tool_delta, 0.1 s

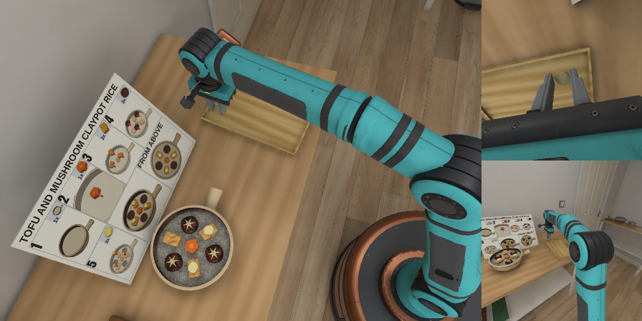R -131 823 522, 0 100 0, -91 0 42, 25. Camera 898, -7 91 40, 100 8 0

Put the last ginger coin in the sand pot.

R550493475499500493498
